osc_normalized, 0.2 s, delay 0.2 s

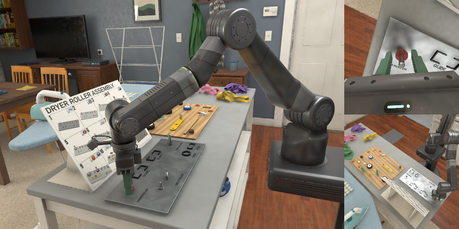R 555 399 36, 0 0 -100, 50 -87 0, 41. Base. Camera 178 957 484, 36 -87 -33, -93 -37 -4

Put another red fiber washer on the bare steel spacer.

[0.002, -0.002, 0.169, 0.000, 0.000, 0.000, 0.26, 0.000, 0.000, 0.000]
